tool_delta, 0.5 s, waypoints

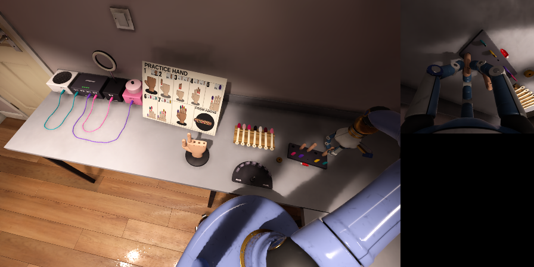R 605 746 362, 0 100 0, -100 0 10, 11, tips 0 -15 147, 12 7 147, -11 6 146. Base. Head 33 59. Camera 825, 0 86 51, 100 0 0

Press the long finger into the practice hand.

R500500451500500500489t500511495i484490490m515492491 B500500500
